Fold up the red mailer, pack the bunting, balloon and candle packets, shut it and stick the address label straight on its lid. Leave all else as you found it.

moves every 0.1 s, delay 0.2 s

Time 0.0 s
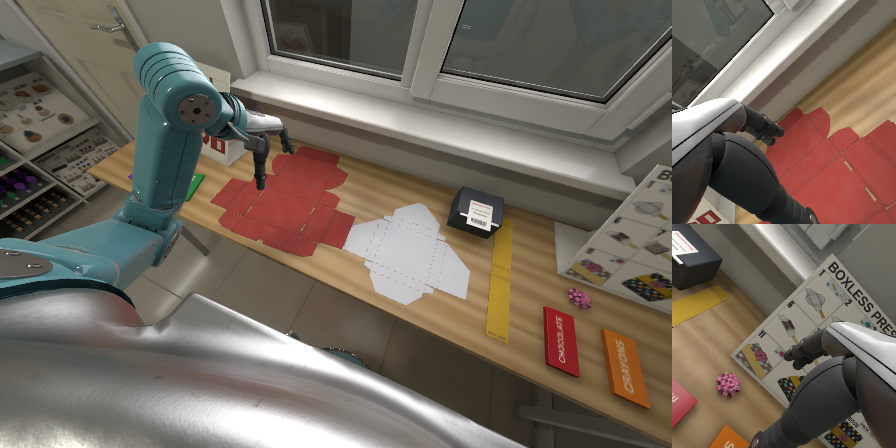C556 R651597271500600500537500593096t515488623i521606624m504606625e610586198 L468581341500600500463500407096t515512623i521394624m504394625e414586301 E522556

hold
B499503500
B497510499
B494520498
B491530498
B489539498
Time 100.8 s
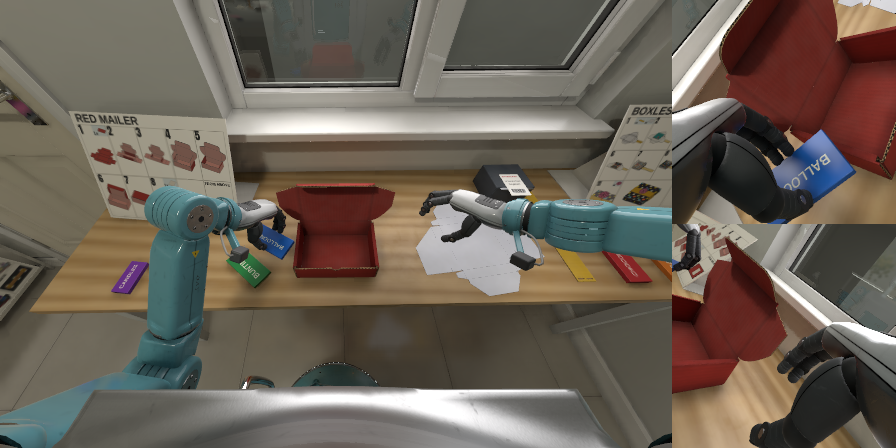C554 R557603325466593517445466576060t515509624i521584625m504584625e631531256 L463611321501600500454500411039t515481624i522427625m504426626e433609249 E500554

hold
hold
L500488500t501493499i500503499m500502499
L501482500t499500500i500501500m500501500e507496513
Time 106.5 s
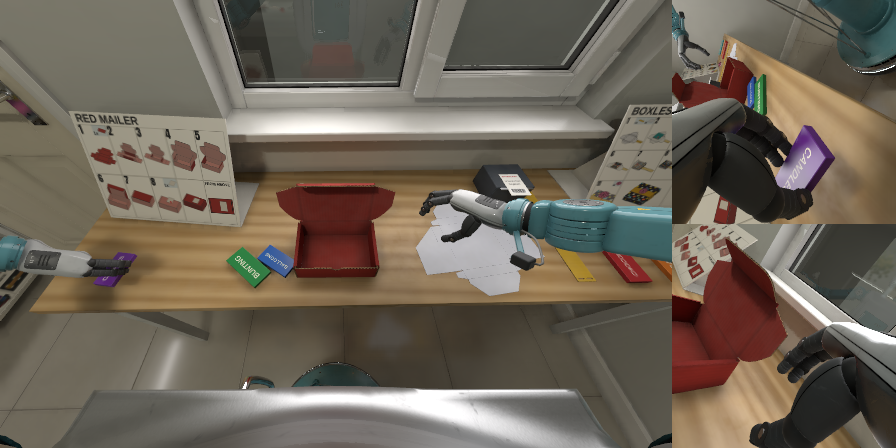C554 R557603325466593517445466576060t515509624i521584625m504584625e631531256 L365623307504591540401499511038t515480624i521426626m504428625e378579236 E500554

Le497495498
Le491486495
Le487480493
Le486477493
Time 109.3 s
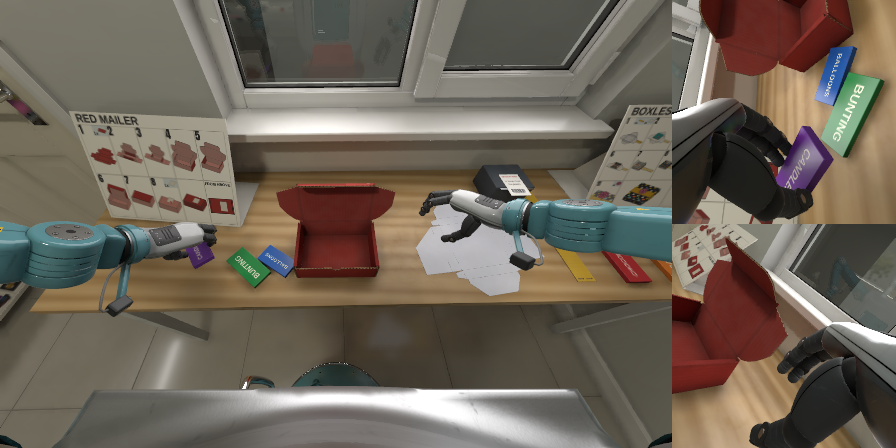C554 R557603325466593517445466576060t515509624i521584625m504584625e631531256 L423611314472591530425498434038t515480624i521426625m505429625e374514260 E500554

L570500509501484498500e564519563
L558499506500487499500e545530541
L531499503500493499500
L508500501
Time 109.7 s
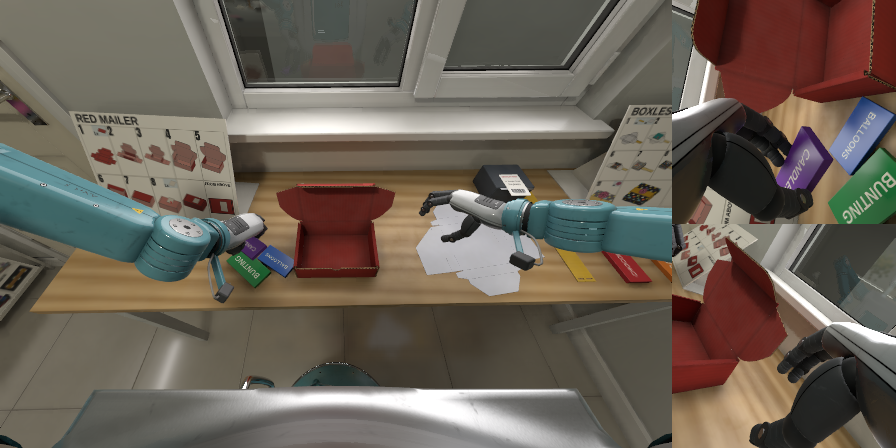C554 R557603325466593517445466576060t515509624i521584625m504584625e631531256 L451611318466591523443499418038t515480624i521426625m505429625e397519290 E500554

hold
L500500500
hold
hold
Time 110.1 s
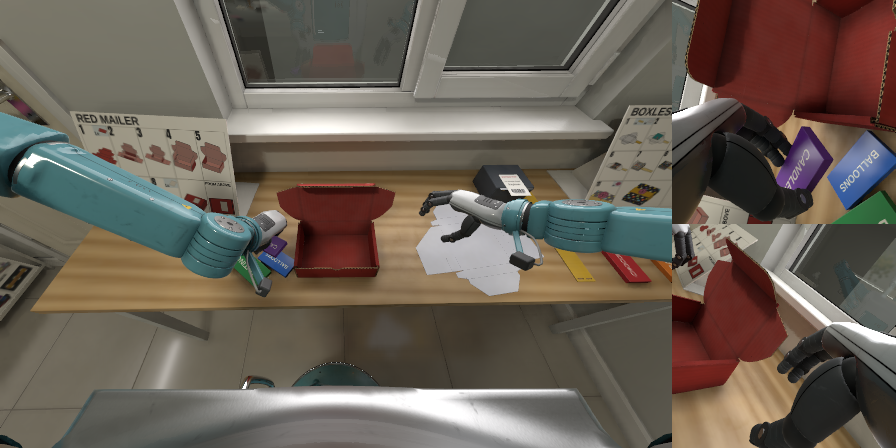C554 R557604325466593517445466576060t515509624i521584625m504584625e631531256 L459611319465592520449500414038t515480624i521426625m505429625e403525295 E500554

L480496490490499490500t502489498i499508498m500502499
L460492481480498480500t501496500i500503500m500501500e433478443
L450490475479497474500t500501500i500499500m500499500e426482419
L454490474484497473500
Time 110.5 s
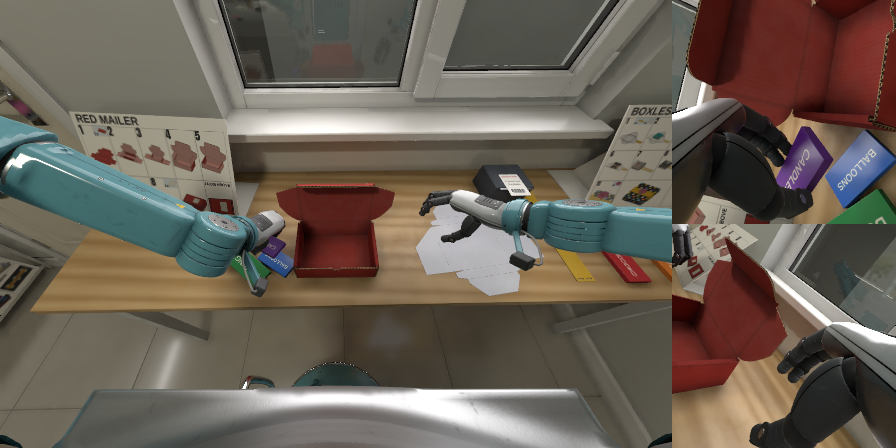C554 R557604325466593517445466576060t515509624i521584625m504584625e631531255 L456611317470594515449497414038t515480624i521426625m505429625e396524290 E500554

L467492479491497478500t500502500i500498500m500498500
L478493486496496485500t500502500i500498500m500497500
L481495488498496490500t500504500i500496500m500494500
L483496489498496491500t500506500i500495500m500492500e490505463
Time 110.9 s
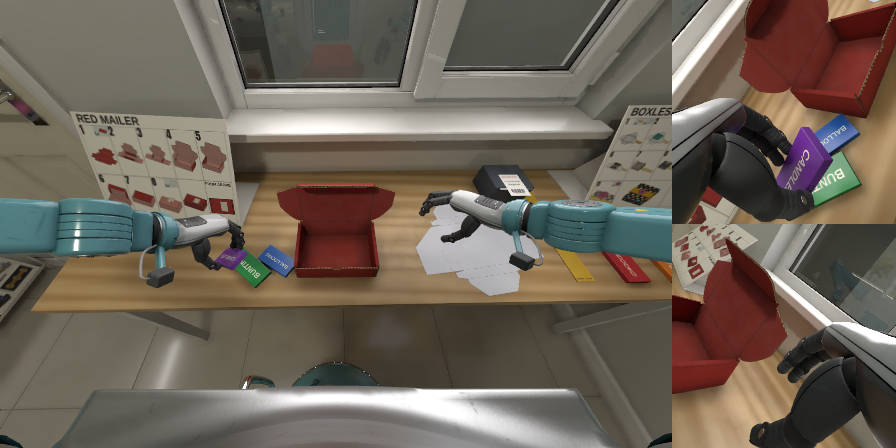C554 R557604325466593517445466576060t515509624i521584625m504584625e631531256 L439607306504600493451496413041t515482625i521424625m505428625e371521257 E500554

L485497488497497491500e500483481
L484497489496498491500t500503500e512454502
L481496489495498491500m499498500
L480497491495497491500
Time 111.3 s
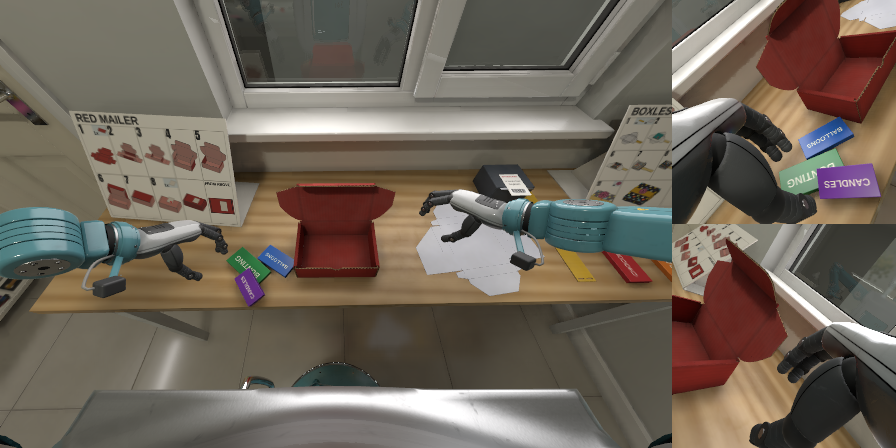C554 R557603325466593517445466576060t515509624i521584625m504584625e631531256 L433605301520598490455500411053t515487625i521419625m505420625e367521242 E500554

L482496493496498490500
L487496492496499490500e524479524
L500499496497498495500e501500501
L513502504500497502500e483514484
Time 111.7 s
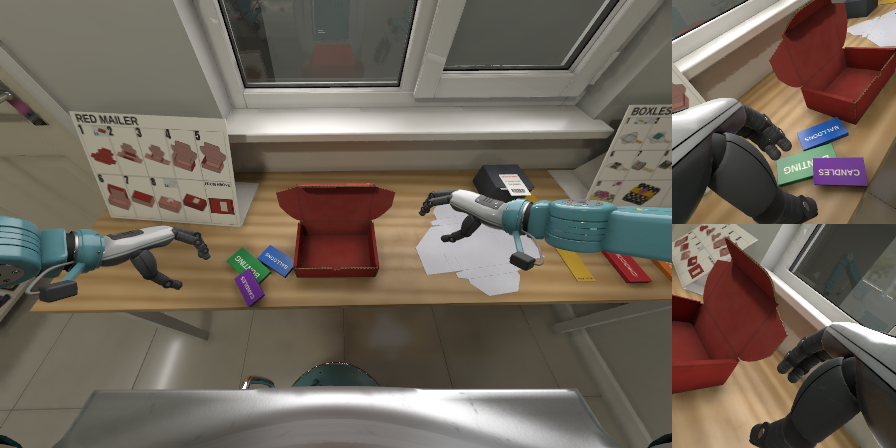C554 R557603325466593517445466576060t515509624i521584625m504584625e631531256 L425603297533593485458501409055t515489625i521419625m504418625e381496256 E500554

L518503509502497505500e469532469
L520502507501498505500e459558455
L521502506501499504500e460580452
L522501506501500504500e475583469
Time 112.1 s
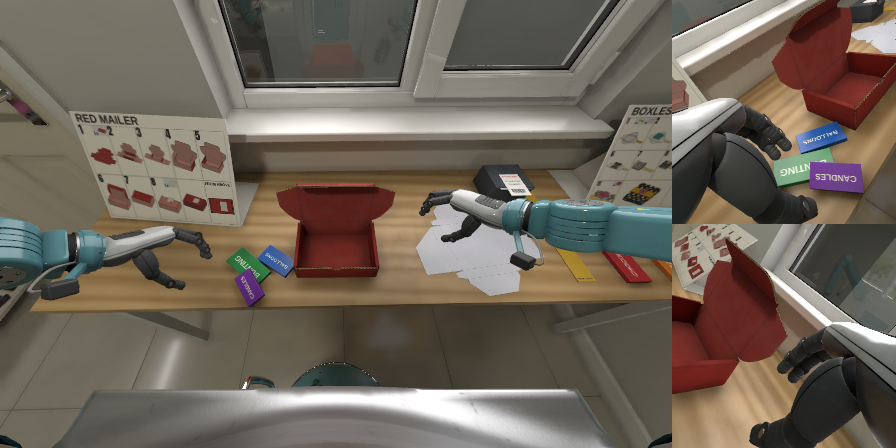C554 R557603325466593517445466576060t515509624i521584625m504584625e631531256 L428604298535593486462500408055t515489625i521419625m504418625e376502251 E500554

L517502508500499504500
L514503508499498504500e501588485
L514503506499499503500e510586491
L516502506499500503500e516566505
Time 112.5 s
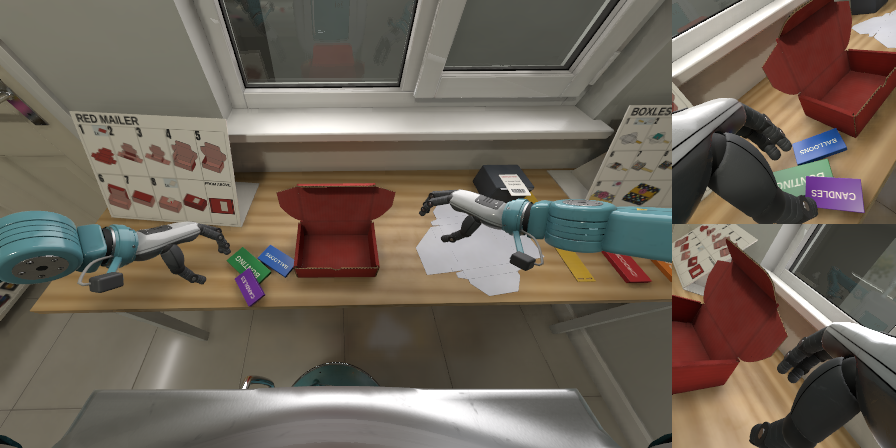C554 R557603325466593517445466576060t515509624i521584625m504584625e631531256 L437604301529595487463499407055t515489625i521419625m504418625e364535237 E500554

L516502506499500503500e516544512
L523504508499498506500
L536507512499496512500
L547507517501493516500
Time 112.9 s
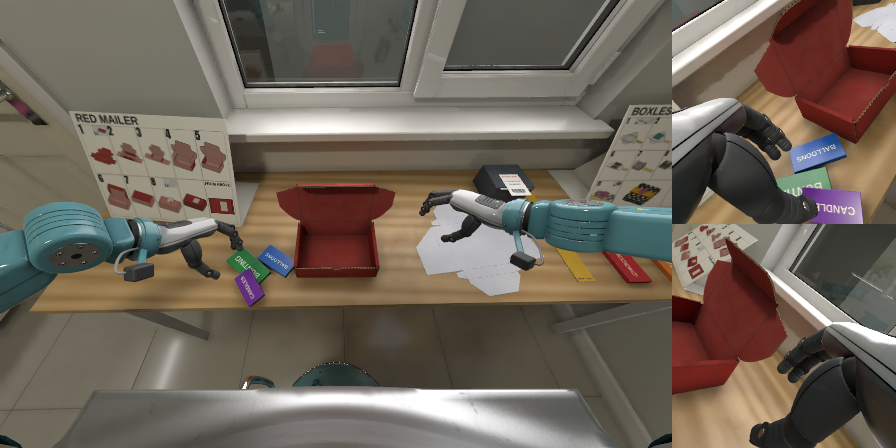C554 R557603325466593517445466576060t515509624i521584625m504584625e631531256 L443605304525596486464496407055t515489625i521419625m504418625e370564237 E500554

L553506519507490518500
L554507518512489518500
L553508516512490518500
L553510516508490518500
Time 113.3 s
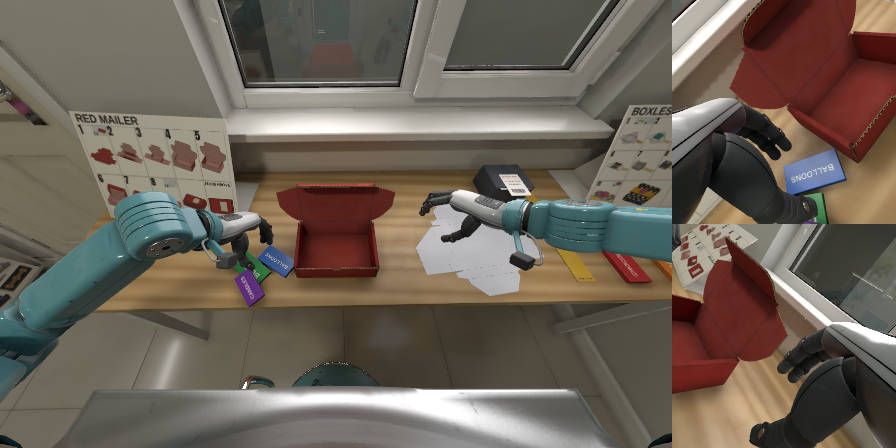C554 R557603325466593517445466576060t515509624i521584625m504584625e631531256 L460609310506599490475492404055t515489625i521419625m504418625e391586258 E500554

L553511518505491518500
L551509516503493516500e563482542
L538507511501495513500e537454553
L523506509501495510500e524453543
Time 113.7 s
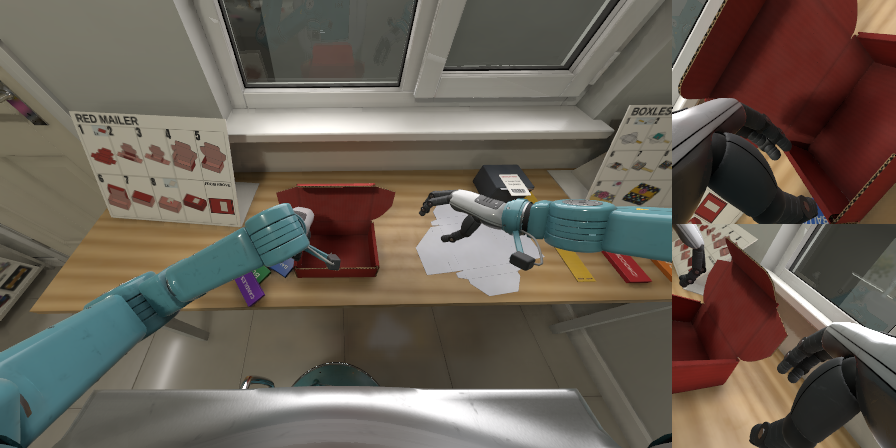C554 R557603325466593517445466576060t515509624i521584625m504584625e631531256 L482612318481598501490499400055t515489625i521419625m504418625e423593276 E500554

L517506508500495507500e524467525
L519506506499496506500e528478514
L517504506500497506500e526484509
Le514492504
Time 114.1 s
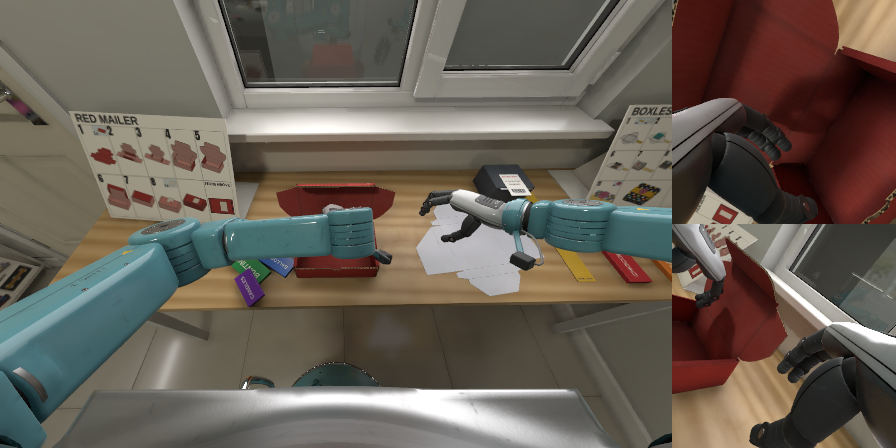C554 R557603325466593517445466576060t515509624i521584625m504584625e631531256 L494615322464593501498500400055t515489625i521419625m504418625e438577293 E500554

hold
hold
hold
L485489490498511495500t500501500i500498500m500499500
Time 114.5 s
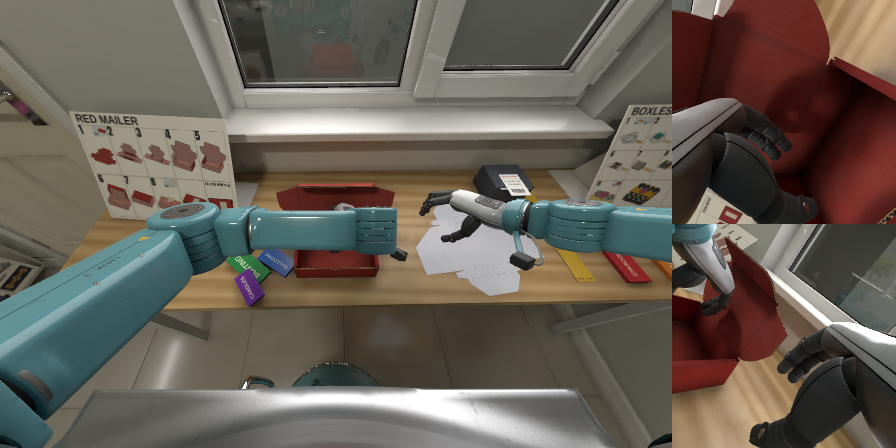C554 R557603325466593517445466576060t515509624i521584625m504584625e631531256 L498616324459591500501500400055t515489625i521419625m504418625e445572296 E500554

L468478480496523490500
L452480474494526487500t500502500i500497500m500497500
L445489472490525488500m500498500e405488476
L442497474488524489500t500503500i500497500m500497500e403482461
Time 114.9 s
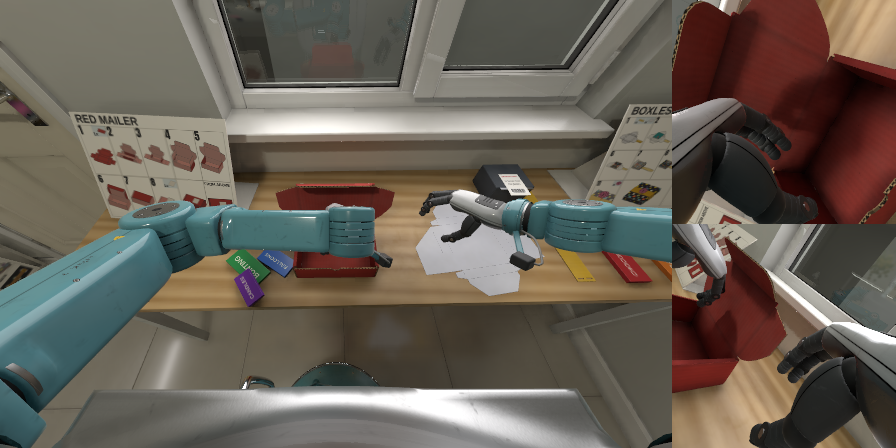C554 R557603325466593517445466576060t515509624i521584625m504584625e631531256 L492612320466594504485498401057t515489625i521417625m504417625e431571296 E500554

L441502476487522488500t500502500i500499500m500499500e407477446
L447507479492521484500t500503500i500497500m500497500e417480429
L455510482501520480500e431481416
L459511484506519479500i500499500m500499500e447473416
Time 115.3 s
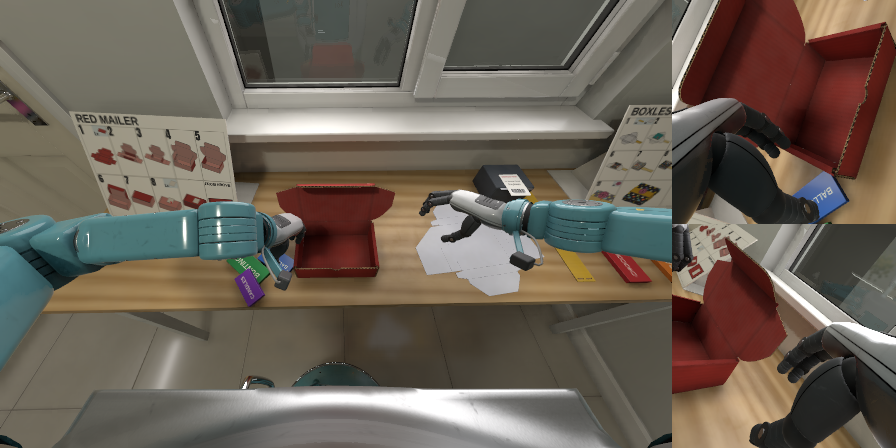C554 R557603325466593517445466576060t515509624i521584625m504584625e631531256 L469610309484599498451490413062t515491625i521415625m504415625e392565280 E500554

L463514487506517484500t500503500i500498500m500498500e466469436
L469519492504514490500t500502500e482474463
L474523495502513493500e491482482
L477521497502511495500
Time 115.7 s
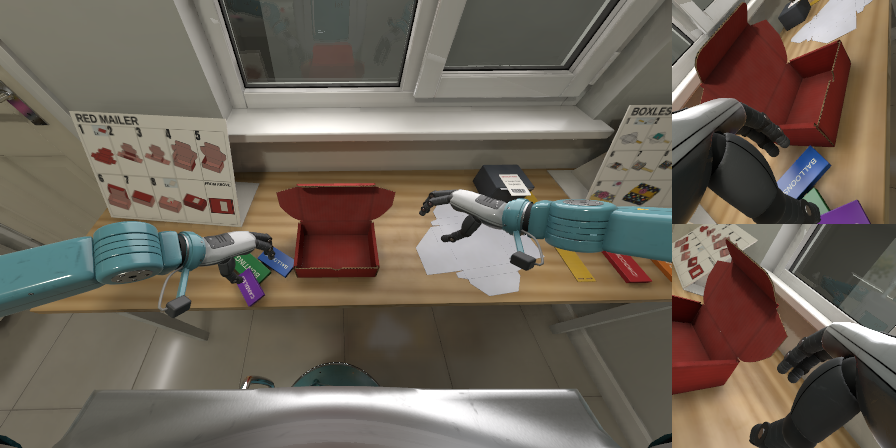C554 R557603325466593517445466576060t515509624i521584625m504584625e631531256 L453614303510599503428509431066t515494625i521413626m504413625e369555249 E500554

L485512499502506497500
hold
hold
L501503500500500501500
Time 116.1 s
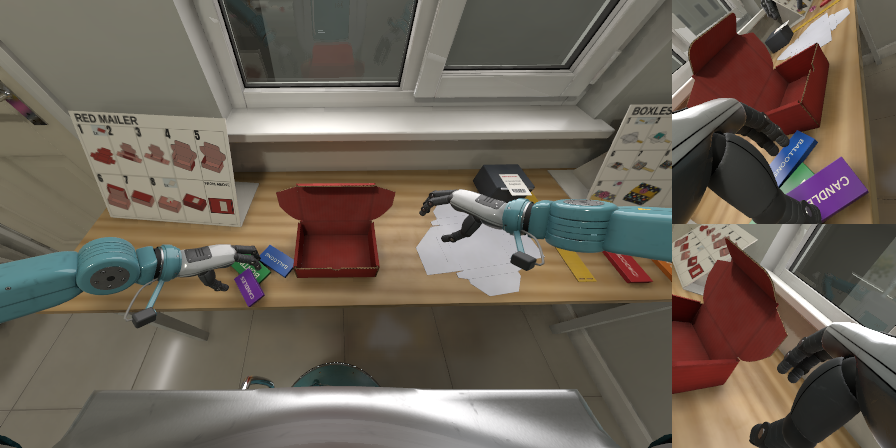C554 R557603325466593517445466576060t515509624i521584625m504584625e631531256 L444622301519598504420517442068t515495625i521411626m504411625e367549243 E500554

L503516498501499503500
L504529496502498505500
L504529495503498505500
L503521497
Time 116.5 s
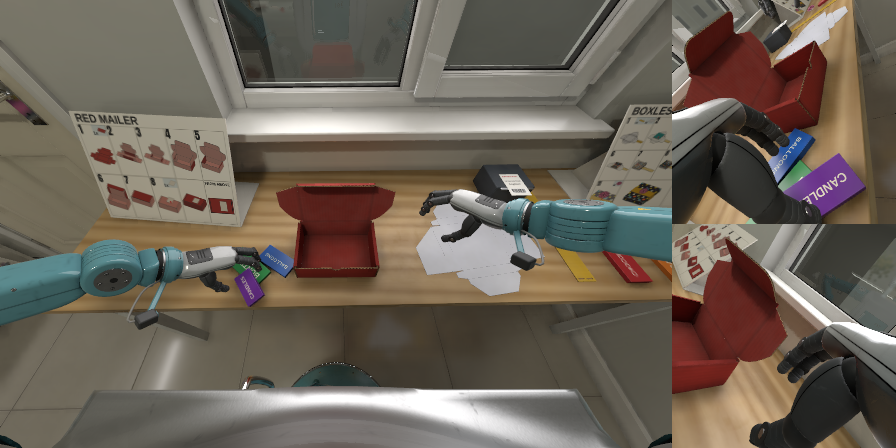C554 R557603325466593517445466576060t515509624i521584625m504584625e631531256 L444625301517598505420516442068t515495625i521411626m504411625e367551244 E500554

L501513499501499502500
L500509500
L500504500501500501500
L500501500
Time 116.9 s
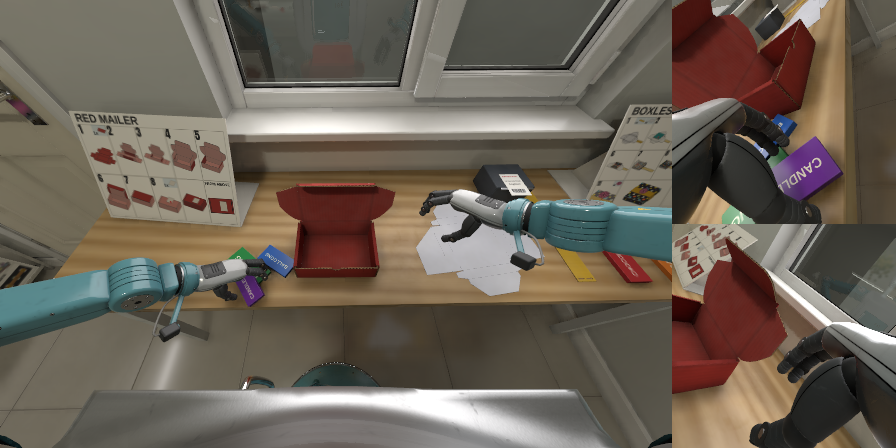C554 R557603325466593517445466576060t515509624i521584625m504584625e631531256 L445634299512599507420514441068t515495625i521411626m504411625e369557245 E500554

hold
Lt500498500i500502500m500503500
Lt500493500i500508500m500508500
Lt500489500i500511500m500512500
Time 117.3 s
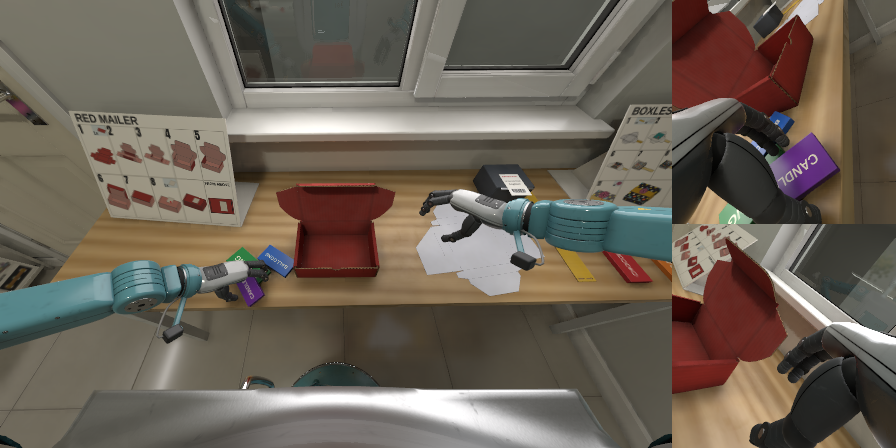C554 R557603325466593517445466576060t515509624i521584625m504584625e631531256 L445636299511599508420514441068t515495625i521411626m504411625e369558245 E500554

Lt500489500i500511500m500512500
Lt500490500i500512500m500512500
Lt500490500i500512500m500511500
Lt500503500i500506500m500499500
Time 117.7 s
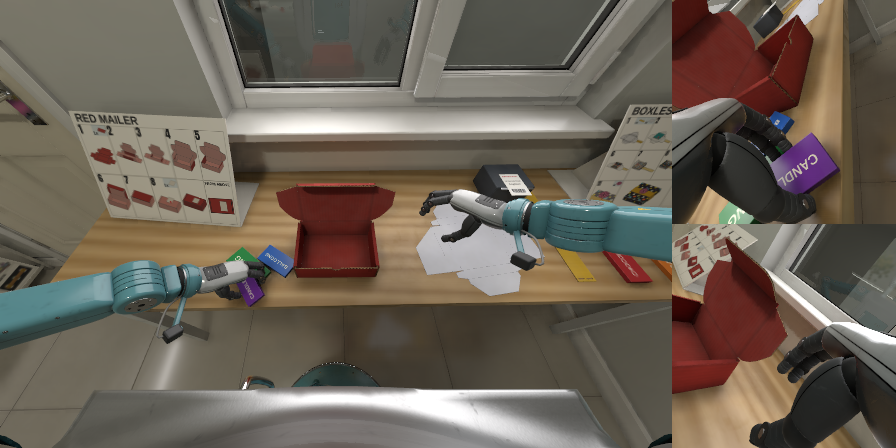C554 R557603325466593517445466576060t515509624i521584625m504584625e631531256 L445636299511599508420514441046t515484625i521423626m504424625e369558245 E500554

Lt500497499i500501499m500500499
Lt501490498i500503499m501501499
Lt501484497i499505498m501503499
L500499500t501487498i499507498m500504499
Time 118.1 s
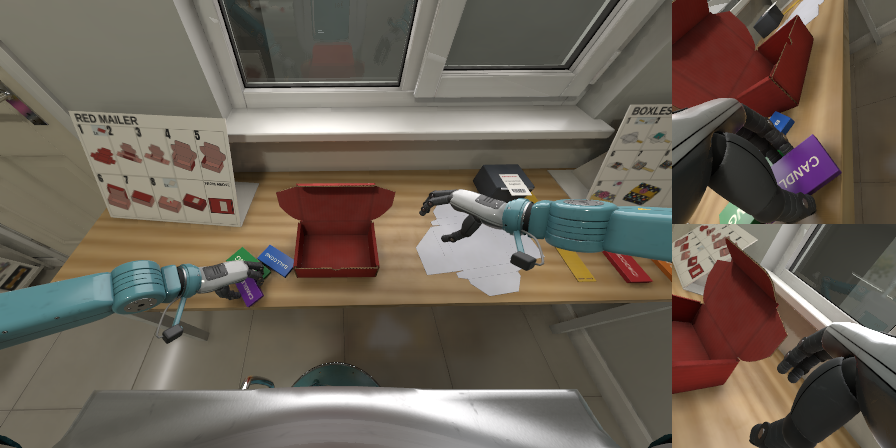C554 R557603325466593517445466576060t515509624i521584625m504584625e631531256 L445635299511599508420514441043t515485625i521427626m504426625e369557245 E500554

L500493499t501487498i499510498m500506499
L500485500
L501472501
L501464501
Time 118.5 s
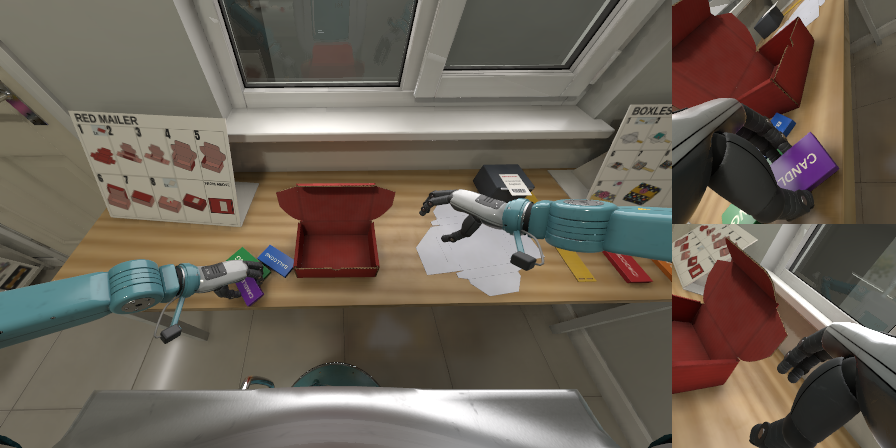C554 R557603325466593517445466576060t515509624i521584625m504584625e631531256 L445633299511599508420514441040t516482624i521427625m504426625e369557244 E500554

L500474501
L500490500
hold
hold
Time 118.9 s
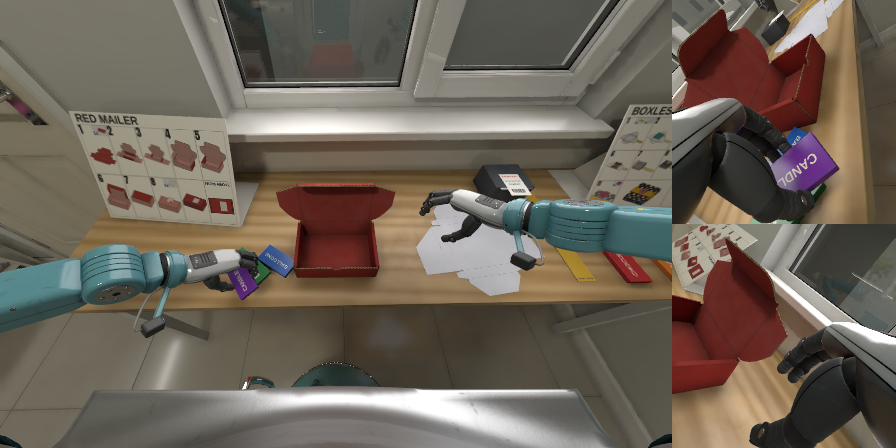C554 R557603325466593517445466576060t515509624i521584625m504584625e631531256 L445622300511599508420514441040t516482624i521427625m504427625e367551243 E500554

L512485510498489502500
L524470521497476503500
L536470529497471503500
L545480530498473502500
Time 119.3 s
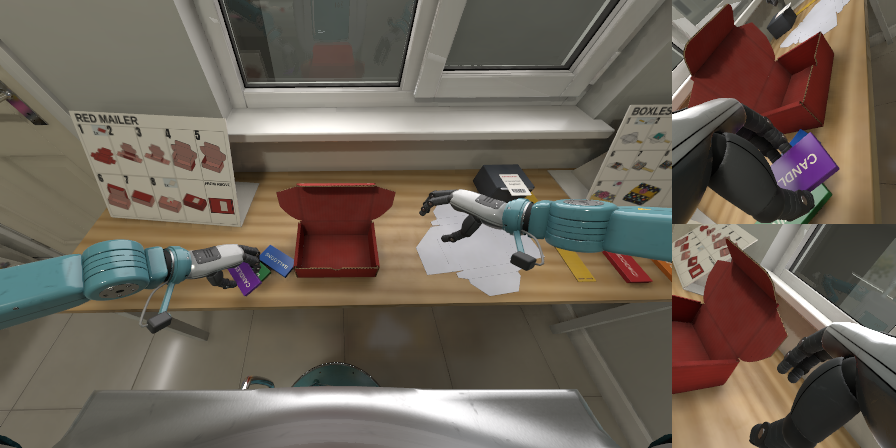C554 R557603325466593517445466576060t515509624i521584625m504584625e631531256 L449618302508599507427511433040t516482624i521427625m504427625e367552244 E500554

L552489528498475502500
L557495525497477502500
L560500523497478501500
L561504523497478501500
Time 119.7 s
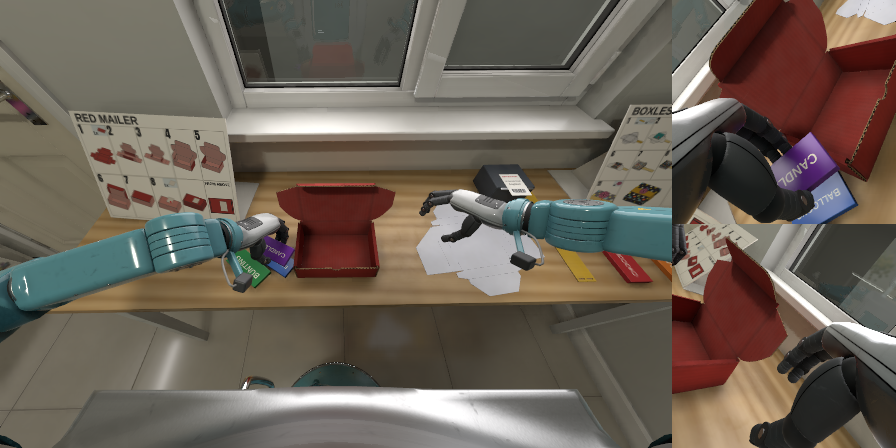C554 R557603325466593517445466576060t515509624i521584625m504584625e631531256 L468611314503600505458506410040t516482624i521427625m504427625e383571264 E500554

L560510520497477501500e583519532
L557515517497475501500e581513521
L539527510498482501500e553512505
L516540503e519513492
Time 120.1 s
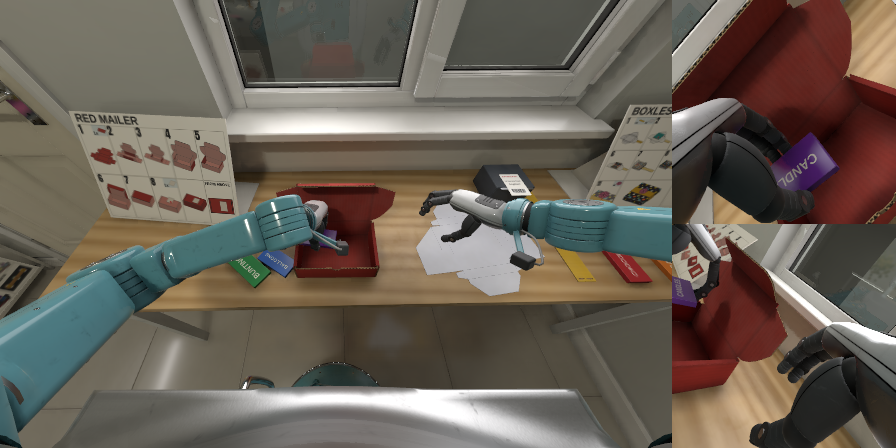C554 R557603325466593517445466576060t515509624i521584625m504584625e631531256 L492613323501600500490500400040t516482624i521427625m504427625e416585282 E500554

L501542500t500487498e500516485
L498536500e497514485
L499527500
L501520500
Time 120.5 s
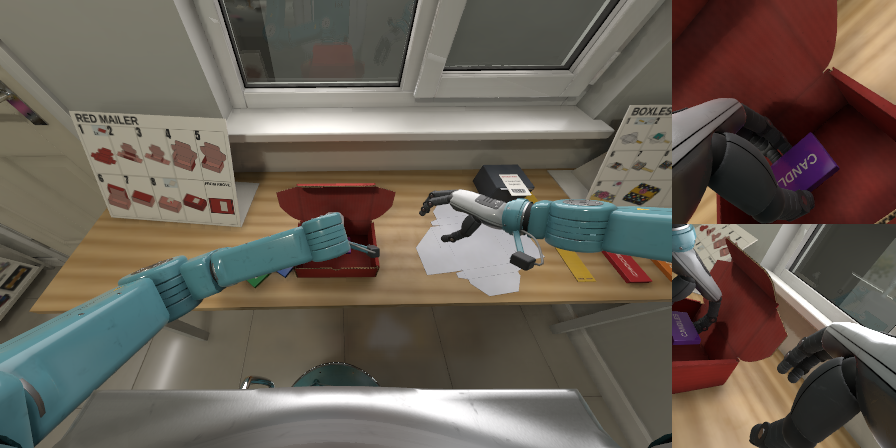C554 R557603325466593517445466576060t515509624i521584625m504584625e631531256 L499628325500600499502499400040t516482624i521427625m504427625e430590281 E500554

L501514499
L501510500t500489499i500508499
Lt500495500i500503500m500502500
L500502500t500501500i500499500m500499500
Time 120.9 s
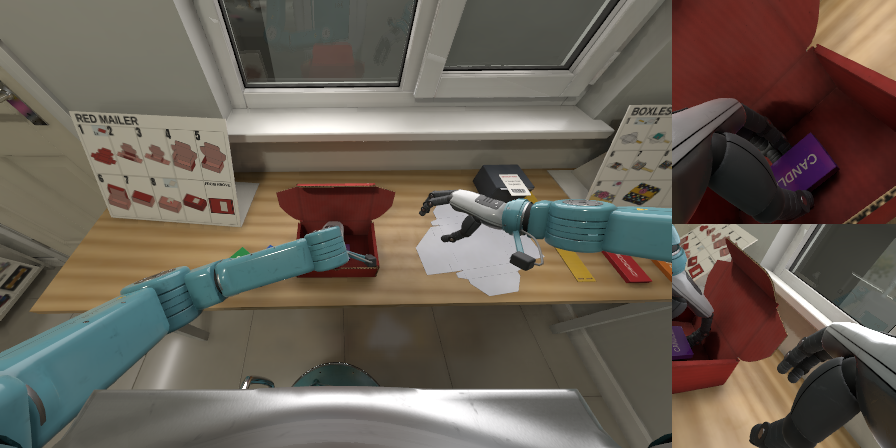C554 R557603325466593517445466576060t515509624i521584625m504584625e631531256 L499636325500600499501499400040t515482624i521427625m504427625e429593278 E500554

Li500498500
Lt500501500i500498500m500498500
Lt500501500i500497500m500497500
Lt500504500i500494500m500494500
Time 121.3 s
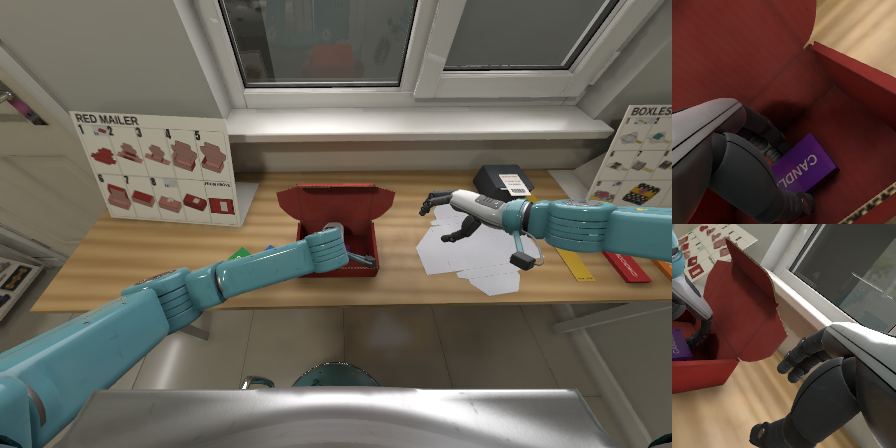C554 R557603325466593517445466576060t515509624i521584625m504584625e631531256 L499637325501600499501499400044t515485624i521426625m504426625e429593278 E500554

Lt500506500i500491500m500491500
Lt500503500i500490500m500491500
Li500492500m500493500
Lt500499500i500495500
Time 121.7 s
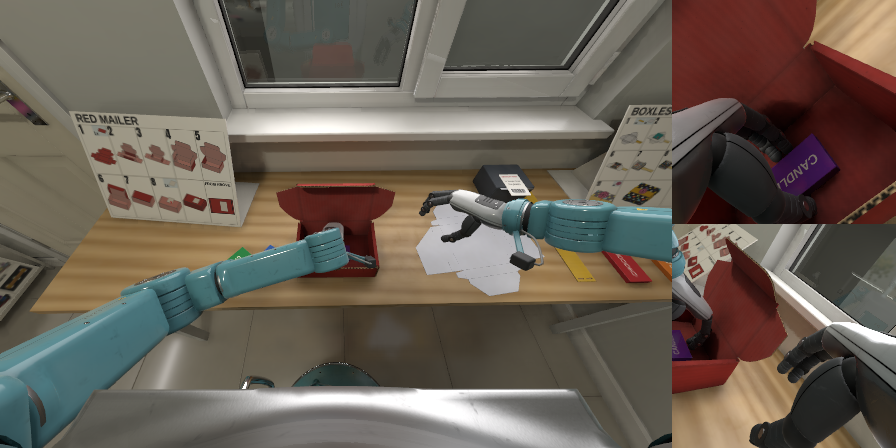C554 R557603325466593517445466576060t515509624i521584625m504584625e631531256 L499637325501600499501499400054t515489625i521420625m504420625e429593278 E500554

hold
Li500499500
Li500501500m500499501
Lm500500501
Li500502500
L500496500i500503500m500501500
L499486500
L499471499m500502500
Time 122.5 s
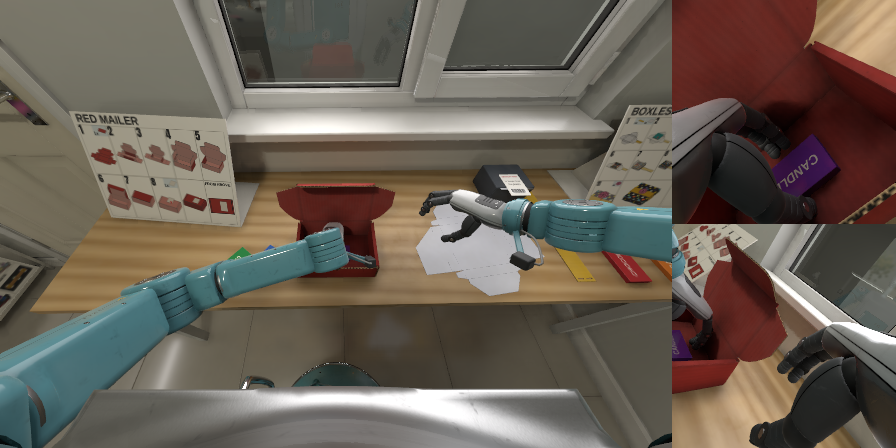C554 R557603325466593517445466576060t515509624i521584625m504584625e631531256 L499637325500600500501500400058t515489624i521415625m504416625e429593278 E500554

L499456496e501489513
L492450492500503500500t500502500i500498500m500499500e492486513
L473458492500512501500e467484506
L453472493500518501500t500505500i500496500m500496500e442483495
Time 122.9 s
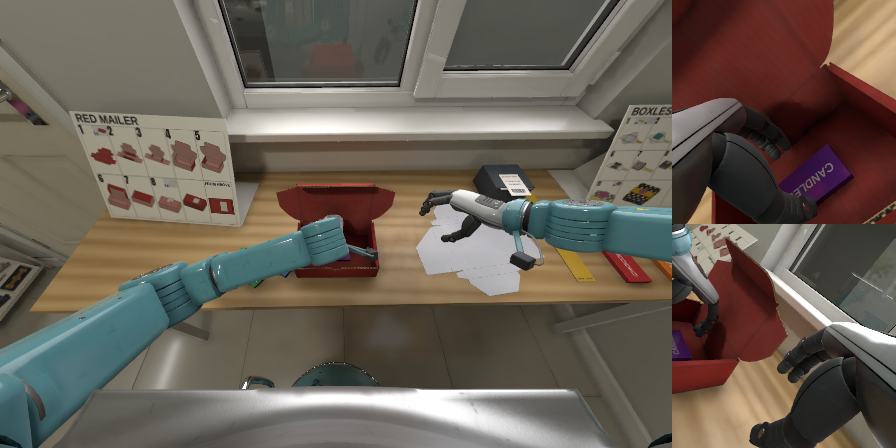C554 R557603325466593517445466576060t515509624i521584625m504584625e631531256 L499625324501600499501499400056t515488624i521418625m504417626e429591280 E500554

L441486495499518500500
L437495496499516500500t500504500i500496500m500496500
L436501495500514500500t500504500i500496500m500496500
L436505495500513500500t500504500i500496500m500496500
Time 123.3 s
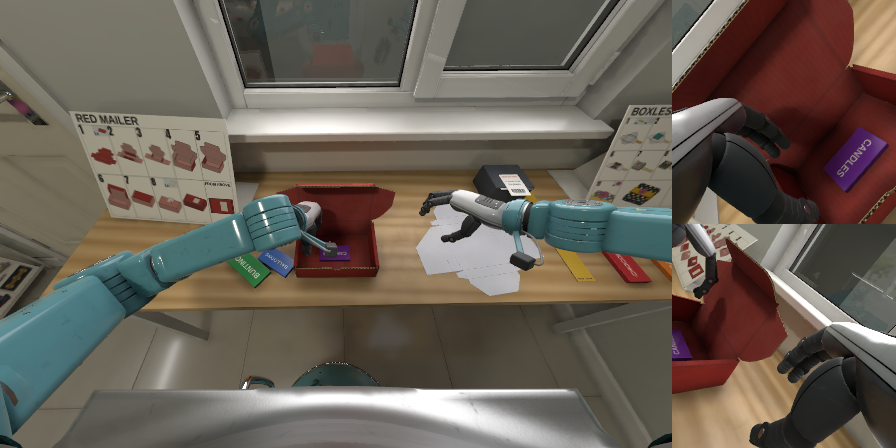C554 R557603325466593517445466576060t515509624i521584625m504584625e631531256 L482612321500600500481500402063t515492625i521414625m504414625e409584279 E500554

L435512496499513500500t500504500i500496500m500496500
L437520497499514500500t500504500i500496500m500496500
L443529497500517500500t500504500i500496500m500496500
L456529497500515500500
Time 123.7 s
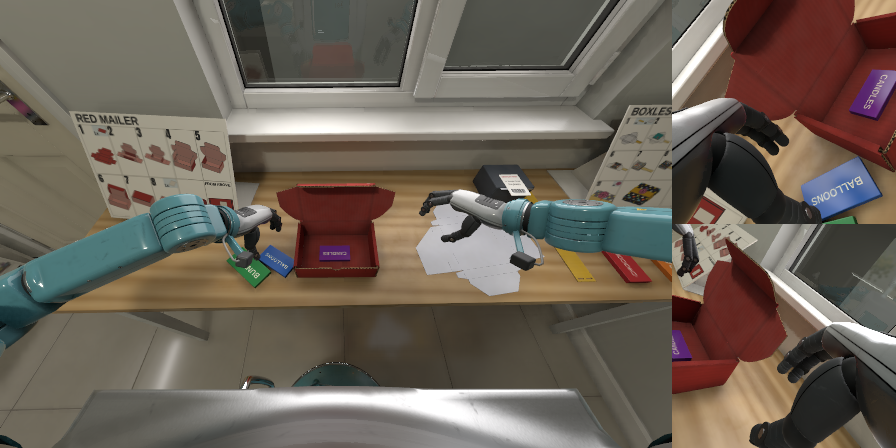C554 R557603325466593517445466576060t515509624i521584625m504584625e631531256 L455615319500600499461499408072t515496625i521410625m504410625e381572261 E500554

L476517499500508500500
hold
L500500500
L500499500500500500500
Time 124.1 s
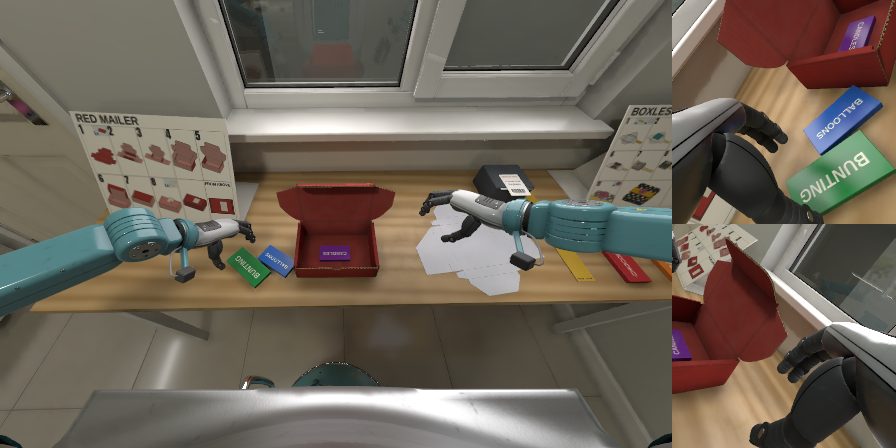C554 R557603325466593517445466576060t515509624i521584625m504584625e631531256 L436625318500600499444499417079t515500625i521406625m504406625e372561250 E500554

L500500500
L500501500
L501512499500502500500
L500525498501505500500e502505501
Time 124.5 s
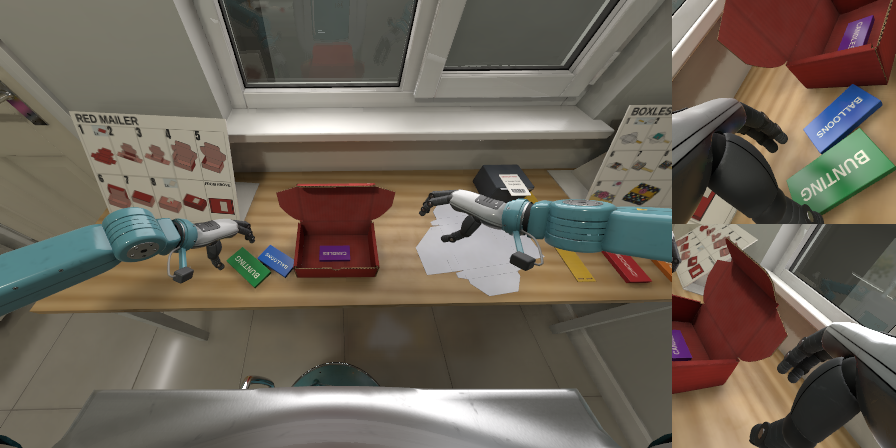C554 R557603325466593517445466576060t515509624i521584625m504584625e631531256 L436625318500600499444499417079t515500625i521406625m504406625e371561249 E500554

L500527497501505499500
L500520498500504500500
L501514498500502500500
L500510500500501500500
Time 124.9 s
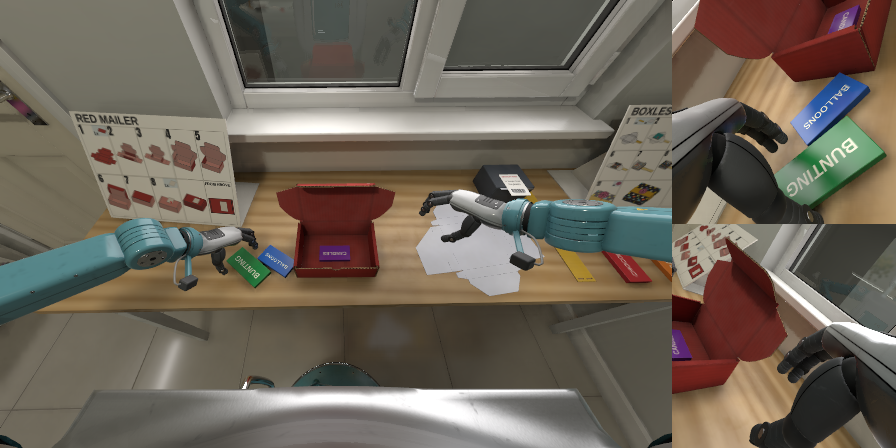C554 R557603325466593517445466576060t515509624i521584625m504584625e631531256 L436632318500600500440500420079t515500625i521406625m504406625e372563250 E500554

hold
L500502500
Lt500499500i500501500m500501500
Lt500493500i500507500m500507500
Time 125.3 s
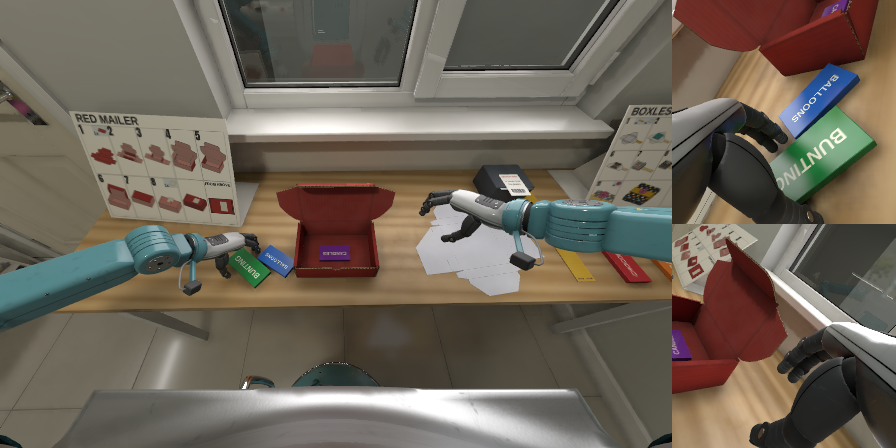C554 R557603325466593517445466576060t515509624i521584625m504584625e631531256 L436637317500600500438500422079t515500625i521406625m504406625e373565250 E500554

Lt500489500i500512500m500512500
Lt500489500i500512500m500512500
Lt500489500i500511500m500512500
Lt500490500i500511500m500511500
Lt500495500i500501500m500505500
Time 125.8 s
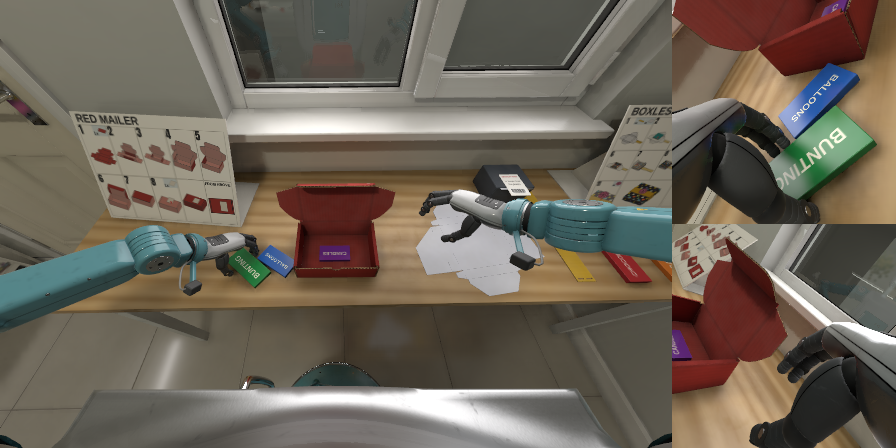C554 R557603325466593517445466576060t515509624i521584625m504584625e631531256 L436637317500600500438500422060t515491625i521416625m504416626e373565250 E500554

Lt500497499i500501499m500500499
Lt501491499i500503499m500501499
Lt501487499i500508499m500503499
Lm500504499
L500494500t500486499i500510499m500507499
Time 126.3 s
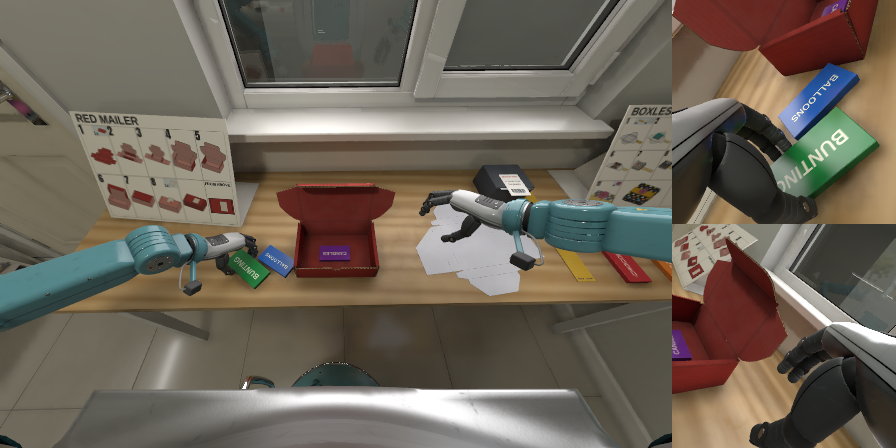C554 R557603325466593517445466576060t515509624i521584625m504584625e631531256 L436637317500600500438500422052t515488624i521421625m504421625e373565250 E500554

L500487501
L499475501
L498464501t501486498
L499471500
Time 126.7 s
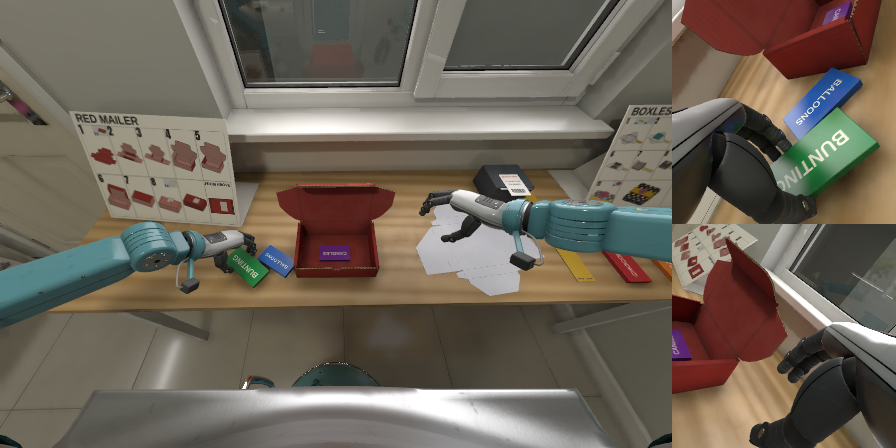C554 R557603325466593517445466576060t515509624i521584625m504584625e631531256 L436634317500600500438500422051t515488625i521422625m504422625e373564250 E500554

L500488500
hold
hold
hold
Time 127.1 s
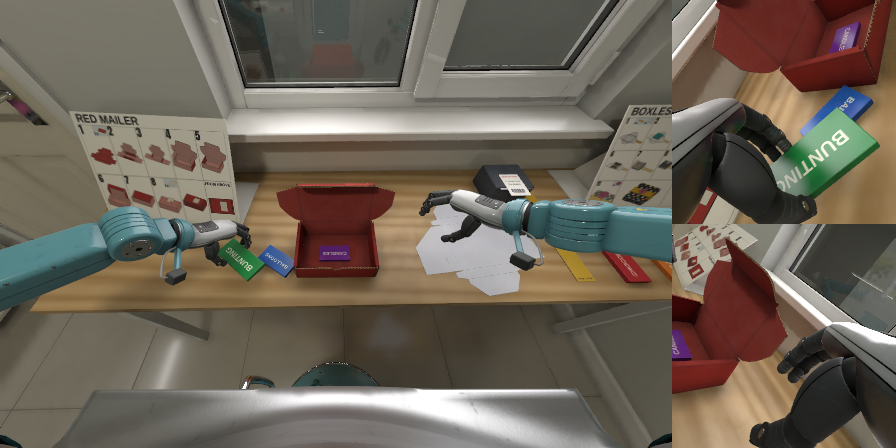C554 R557603325466593517445466576060t515509624i521584625m504584625e631531256 L436624318500600500438500422051t515488624i521422625m504422625e371559249 E500554

L515481501500491500500
L531464503500482500500
L546466504501480500500
L556479505501481500500
